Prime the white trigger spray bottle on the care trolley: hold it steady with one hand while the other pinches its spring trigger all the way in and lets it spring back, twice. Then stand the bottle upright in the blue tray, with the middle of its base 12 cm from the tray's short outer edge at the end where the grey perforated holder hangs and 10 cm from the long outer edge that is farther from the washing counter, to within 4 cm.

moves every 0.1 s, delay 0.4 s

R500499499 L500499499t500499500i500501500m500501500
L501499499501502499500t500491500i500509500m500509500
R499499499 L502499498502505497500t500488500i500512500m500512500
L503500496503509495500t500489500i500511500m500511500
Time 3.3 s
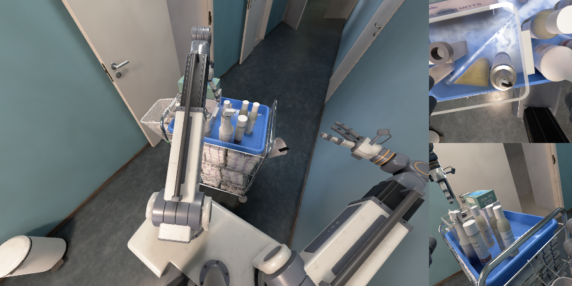C554 R616602347439509579578526557126t500425646i512574647m488574647e633599284 L489605408500600500585500448126t500575645i512426647m488426647e487555386

L505500494504512492500t500492500i500511500m500511500
L507499492504514491500t500493500i500511500m500511500
L508498491505515491500t500494500i500511500m500511500
L509498489505516490500t500494500i500511500m500511500
L508497488505516490500t500494500i500511500m500511500
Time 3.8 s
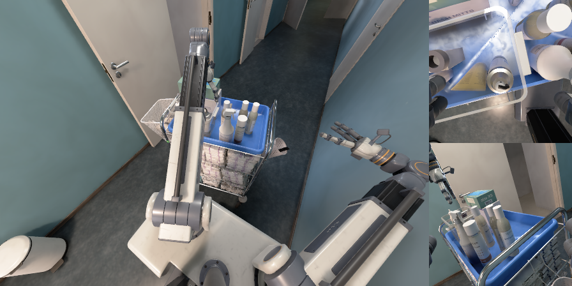C554 R616602347439509579578526557126t500425646i512574647m488574647e632599284 L490605408506600503579497439108t500563646i512438647m488438647e486555384

L508497488505516490500t500493500i500511500m500511500
L509496488505516490500t500492500i500511500m500511500
L509496487505516490500t500491500i500505500m500505500
L508497487505515491500t500491500i500505500m500505500
L508497487504515491500t500491500i500503500m500503500
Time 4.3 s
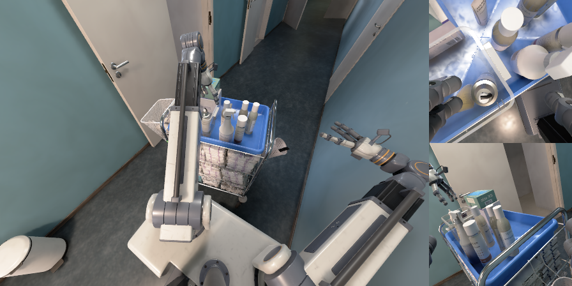C554 R616602347439509579578526557126t500425646i512574647m488574647e633599284 L495605403525597508558492419082t500554646i512455647m488455647e480557377

L508497488504516490500t500491500
L507498490505516490500t500493499i500509499m500509499
L506499491505516490500t500497500i500501500m500501500
L505499492505515491500t500499500
L505500494504515491500i500497500m500497500
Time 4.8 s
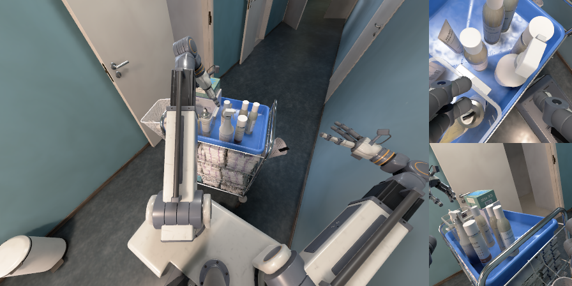C554 R616602347439509579578526557126t500425646i512574647m488574647e633599284 L501603396544590506530492405060t500541646i512464647m488464647e475559371

L504501496504513492500
L502501498503509494500
L500500498501505497500
hold
L500499499
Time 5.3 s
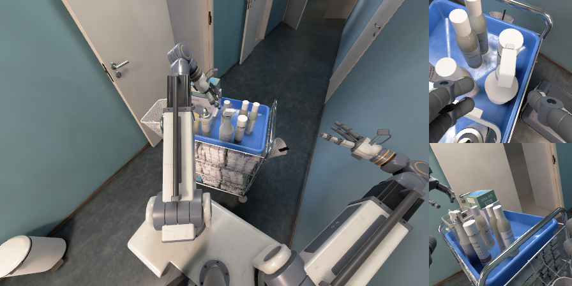C554 R616602347439509579578526557126t500425646i512574647m488574647e633599284 L505604392559580498500498400054t500536646i512466647m488466647e470564371

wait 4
L499498499
hold
hold
L501500498t500499500i500501500m500501500
L505507496t500495500i500505500m500505500
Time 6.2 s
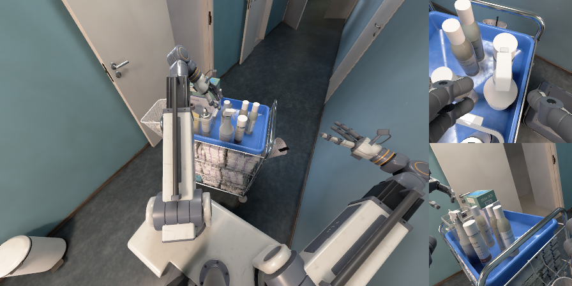C554 R616602347439509579578526557126t500425646i512574647m488574647e633599284 L505604392562578496493500400054t500536646i512465647m488465647e469566372

L510514495501500500500
L516521495t500496499i500503500m500503500
L520524495t500488497i500509498m500509498
L518522496t500495500i500505500m500505500
L513516498t500499500i500501500m500501500
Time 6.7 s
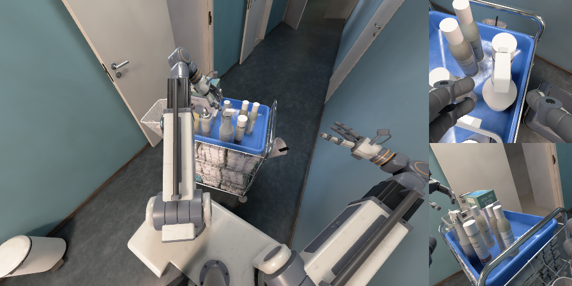C554 R616602347439509579578526557126t500425646i512574647m488574647e633599284 L507606391562578496493500400050t500534646i512467647m488467647e470567371

L506508499t500490498i500508499m500508499
Lt500500501i500500501m500500501
L500499499t500493499i500506499m500506499
L500499499500501501500t500500502i500502501m500502501
Lt500497500i500504500m500504500
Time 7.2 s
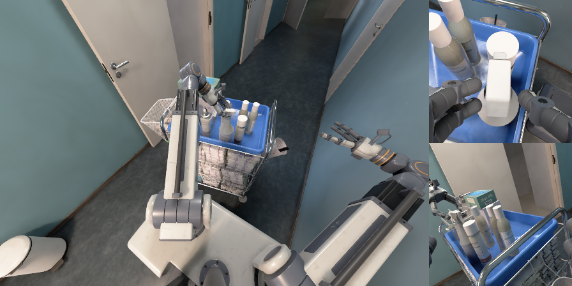C554 R616602347439509579578526557126t500425646i512574647m488574647e632599284 L515617390562578496493500400036t500526645i512474646m488474646e477577369

L499498499500500500500t500497501i500504501m500504501
Lt500496500i500505500m500505500
Lt500496500i500505500m500505500
L500499499t500499500i500501500m500501500
Lt500488495i500509497m500509497
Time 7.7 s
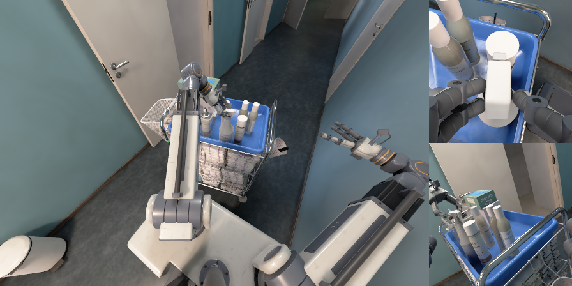C554 R616602347439509579578526557126t500425646i512574647m488574647e632599284 L515617390562579496492500400026t500521645i512478646m488478646e478577369

Lt500476488i500519492m500519492
Lt500468482i500526488m500526488
Lt500470483
Lt500470483
hold
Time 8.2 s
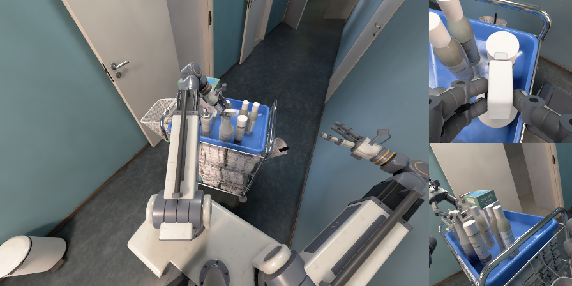C554 R616602347439509579578526557126t500425646i512574647m488574647e633599284 L515617390562579496493500400019t500517645i512481647m488482647e477577369

hold
R493495504501500499500t500508500i500492500m500492500 L498490499500499500500
R485490509t500512500i500488500m500488500 L497479499500497500500
R475484515502499498500t500511500i500489500m500489500 L496468499500495500500
R469480520502499497500t500509499i500490499m500490499 L495460498500494500500
R464477522502499497500t500507500i500489500m500489500 L495452498500491499500
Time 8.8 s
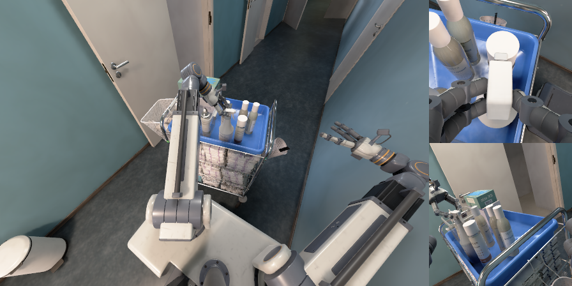C554 R616602347439509579578526557126t500425646i512574647m488574647e633599284 L515617389562579496493501400017t500516644i512482646m488482646e477577368

R463475522503499497500t500506500i500489500m500489500 L496447497500488499500
R462475522503499497500t500506500i500488500m500488500 L497444497500486500500
R463475522503499497500t500507500i500490500m500490500 L499444497500485500500
R463474522503500497500t500507500i500496500m500496500 L500444497500486499500
R463474522503500497500t500508500i500497500m500497500 L500444497500487499500
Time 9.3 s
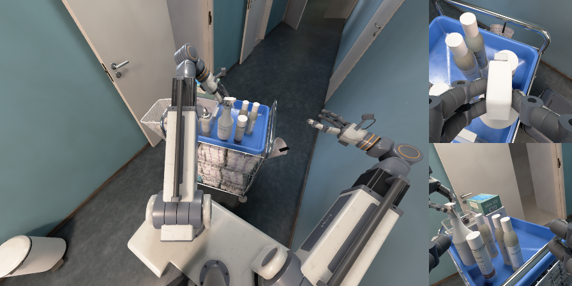C554 R603594356439509578578521559100t500440646i512557647m488557647e621593291 L514600389562579502503500400017t500516644i512482646m488482646e476563366

R462475523503499497500t500500499i500499500m500499500 L502444498500487499500
R462475523503499497500t500505500i500491499m500491499 L506447501500486500500
R463476523503499497500t500501500i500499500m500499500 L519461510500485500500
R463477524503499497500i500499500m500499500 L532477519500484499500
R463478525503499497500t500503500i500503500m500503500 L538490524500485499500
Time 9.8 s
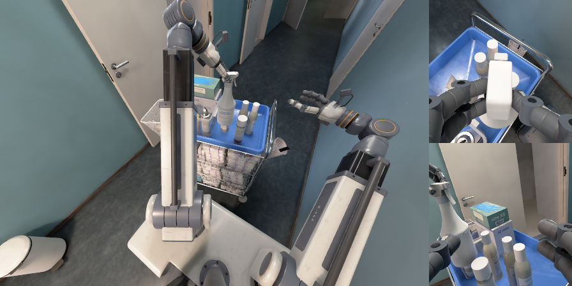C554 R580579370438509578578513561077t500451646i512545647m488545647e606582302 L513568389558579520532500405017t500516644i512482646m488482646e477539359

R463479525503499497500 L536496523500486499500
R464481525503499497500 L527498517501489499500
R467484524502499498500 L518498510501492500500
R474488518502500498500 L508498504
R483492512
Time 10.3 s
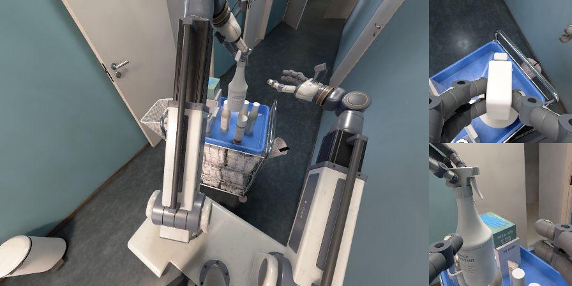C554 R560567383437509577578505563072t500454646i512543647m488543647e590572314 L527554398551579535557500418017t500516644i512482646m488482646e491524359

R491496505501500499500 L499498498
hold
hold
hold
hold
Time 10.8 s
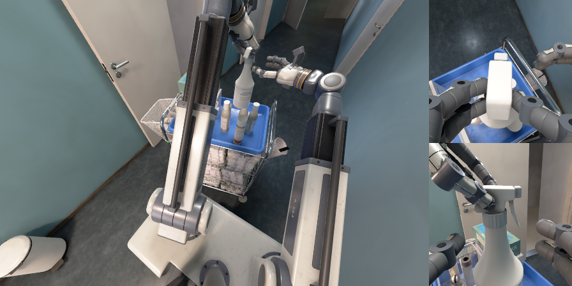C554 R546561394437509577577500564071t500455646i512543646m488543646e579566325 L534555403547579540565500424017t500516644i512482646m488482646e500523361

R500498499
R500497498
R500497497
hold
Lt500471484i500526488m500526488
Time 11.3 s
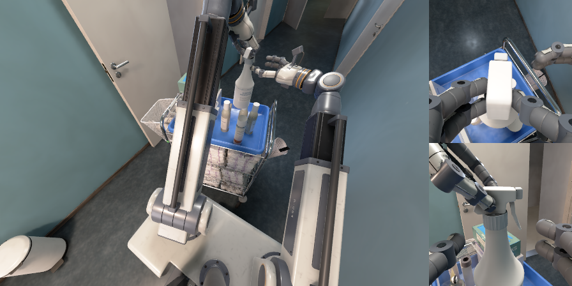C554 R546561394437509577577500564071t500455646i512543646m488543646e578566325 L533555403547579540565500424017t500516644i512482646m488482646e500523361

hold
R498499499
R494500503
R489502508
R485502514
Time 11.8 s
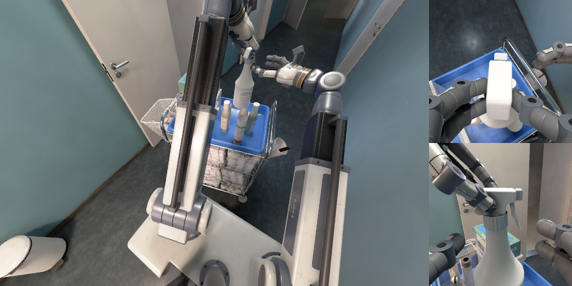C554 R546561394437509577577500564071t500455646i512543646m488543646e578566325 L533555403547579540565500424017t500516644i512482646m488482646e500523361

R483502517500501500500
R485501515
R489500511
R494499505
R498499501
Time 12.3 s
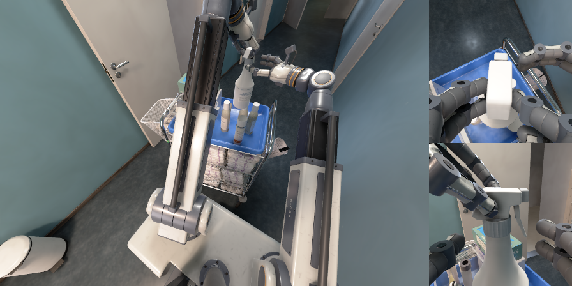C554 R541562399436509577577500564071t500455646i512543646m488543646e575566329 L533555403547579540565500424017t500516644i512482646m488482646e500523361

hold
R500499498t500504500i500496500m500496500
Rt500505500i500495500m500495500
Rt500505500i500495500m500495500
Rt500505500i500495500m500495500
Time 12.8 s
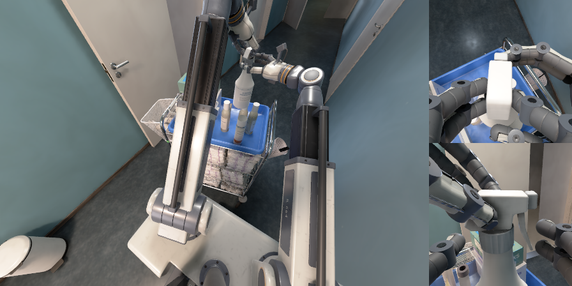C554 R537563404437509577578500563071t500455646i512543646m488543646e571567334 L533555403547579540565500424017t500516644i512482646m488482646e500523361

Rt500505500i500495500m500500501
Rt500505500i500495500m500501500
Rt500505500i500495500m500501500
Rt500505500i500495500
Rt500505500i500500501
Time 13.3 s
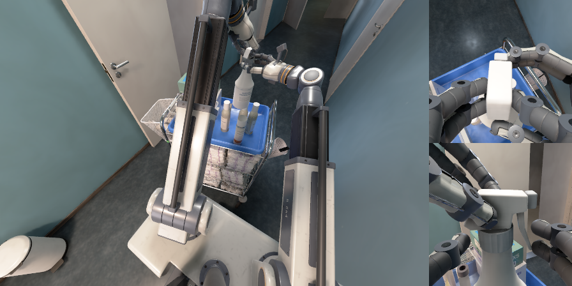C554 R537563404437509577578500563060t500461646i512538646m488539647e571567334 L533555403547579540565500424017t500516644i512482646m488482646e500523361

Rt500505500i500501500
Rt500505500
Rt500506500
Rt500503500
Rt500512496i500489498m500490499
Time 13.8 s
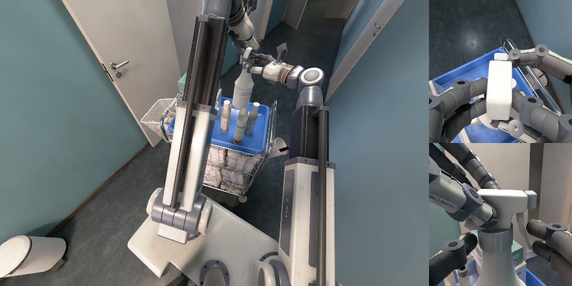C554 R537563404437509577578500563052t500468646i512534647m488540647e571567334 L533555403547579540565500424017t500516644i512482646m488482646e500523361

Rt500524490i500479495m500479496
Rt500533484i500471492m500471493
Rm500476494
Rt500531486i500472492m500482496
Rt500531486
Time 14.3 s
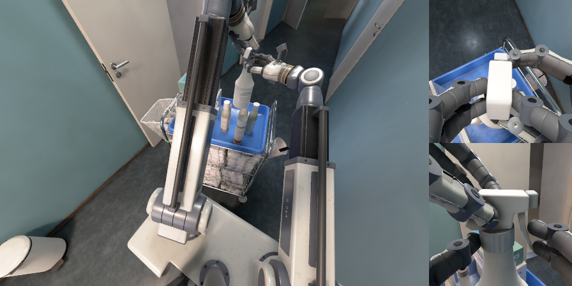C554 R537563404437509577577500563046t500473645i512534646m488539647e571567334 L533555403547579540565500424017t500516644i512482646m488482646e500523361

hold
Ri500472491m500482495
Rt500524490i500478494m500486497
Rt500508497i500492498m500495499
Rt500499500i500501500m500501500
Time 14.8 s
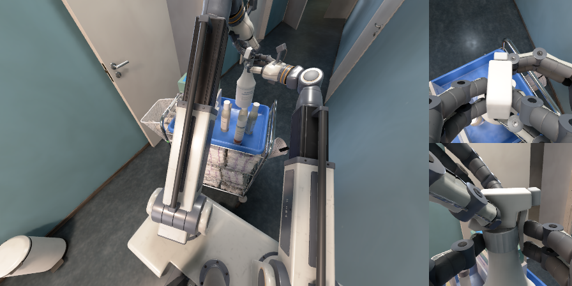C554 R537563403437509577577500563033t500478644i512529646m488528645e571567334 L534555403547578540564500424017t500516644i512482646m488482646e500524361

Rt500498500i500502500m500502500
Rt500499499i500503500m500501499 Lt500472485m500527487
Rt500500499i500503500m500499499
Rt500488500i500511500m500507500
Rt500484500i500514500m500508500
Rt500484500i500508500m500509500
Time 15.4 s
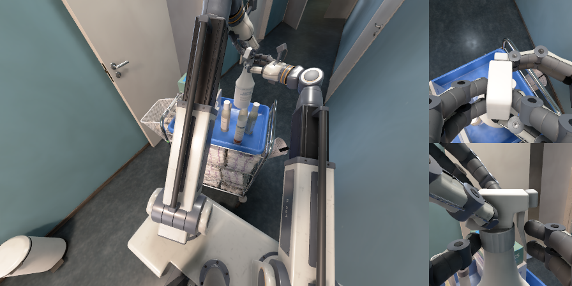C554 R537563404437509577578500563042t500474645i512532646m488533646e571567334 L534555403547579540565500424017t500516644i512482646m488482646e500524361

Rt500494500i500501500m500503500
Rt500505500i500495500m500495500
Rt500505500i500495500m500494500
Rt500505500i500495500m500494500
Rt500505500i500495500m500495500
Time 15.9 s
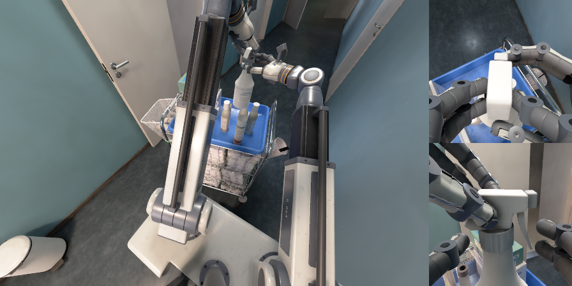C554 R537563404437509577578500563070t500457645i512545646m488544646e571567334 L533555403547579540565500424017t500516644i512482646m488482646e500523361

Ri500495500m500495500
Rt500505500i500495500m500500501
Rt500505500i500495500m500501500
Rt500505500i500495500
Rt500504500i500495500
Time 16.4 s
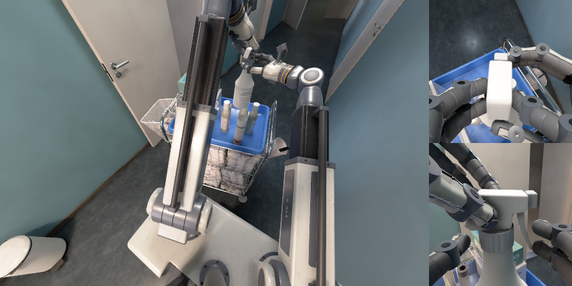C554 R537563404437509577578500563062t500461645i512539646m488540646e571567334 L533555403547579540565500424017t500516644i512482646m488482646e500523361

Rt500504500i500501500
Rt500505500i500501500
hold
Rt500505499i500493499m500495500
Rt500517494i500482496m500483498
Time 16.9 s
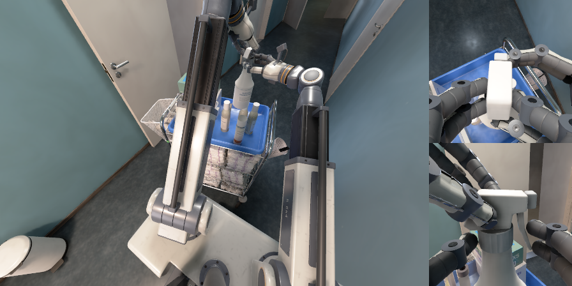C554 R537563404437509577578500563052t500468645i512534647m488540647e571567334 L533555403547579540565500424017t500516644i512482646m488482646e500523361

Rt500528488i500473493m500473495
Rt500531486i500472492m500473494
Rt500532485i500471491m500479494
Rt500531486i500472491m500483496
hold
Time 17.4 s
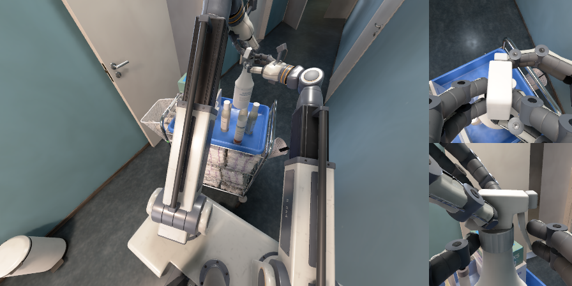C554 R537563404437509577578500563046t500472645i512533646m488538646e571567334 L533555403547579540565500424017t500516644i512482646m488482646e500523361

hold
Rt500516495i500485497m500491498
Rt500499500i500499500m500499500
Rt500498500i500501500m500501500
Rt500498499i500502499m500502499
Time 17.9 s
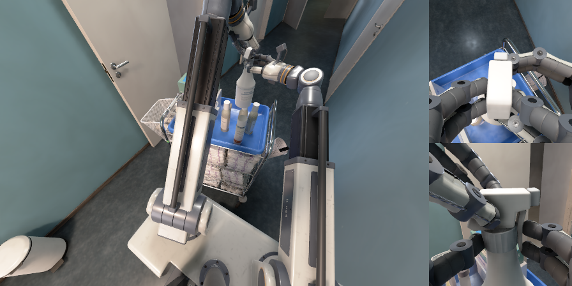C554 R537563404437509577577500563033t500478644i512529646m488527645e571567334 L534555403547579540565500424017t500516644i512482646m488482646e500524361

Rt500500499i500502500m500500499
Rt500494500i500506500m500502500
Rt500487500i500513500m500507500
Rt500484500m500508500
Rt500491500i500505500m500508500
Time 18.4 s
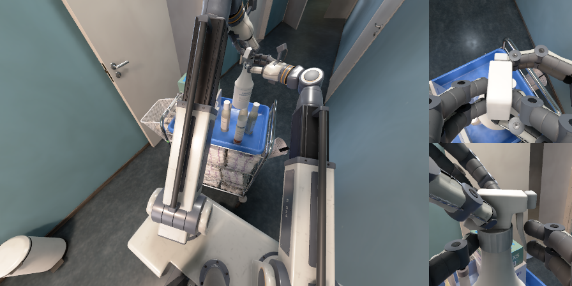C554 R537563404437509577578500563044t500471645i512531646m488534647e571567334 L533555403547579540565500424017t500516644i512482646m488482646e500523361

Rm500502500
R503498494t500495500i500504500m500505500
R509497487t500495501m500503500
R518496477
R527496468
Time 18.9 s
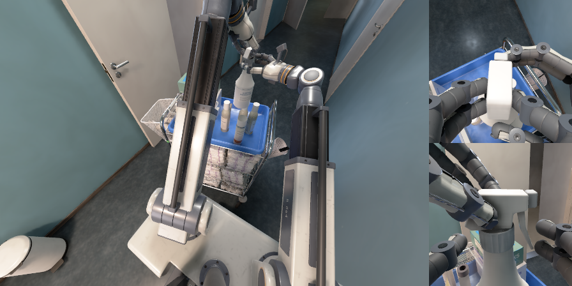C554 R537563404437509577578500563070t500456645i512544646m488544646e571567334 L533555403547579540565500424017t500516644i512482646m488482646e500523361

R534498464t500499500 L503497501501498500500
R539500465 L509498507501496500500
R541503468 L516498516500493500500
R541505472 L523499525500491500500
R535505477 L529498532501489499500
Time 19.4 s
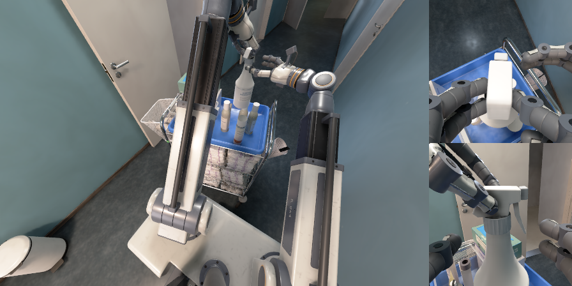C554 R542562397437509577578500563079t500451646i512547646m488547646e577567326 L533555403547579540565500424017t500516644i512482646m488482646e500523361

R526503483 L531498537501489499500
R515501489 L531498539500490500500
R506500495 L531500540500491500500
L528509536501492500500
L524524530501493499500
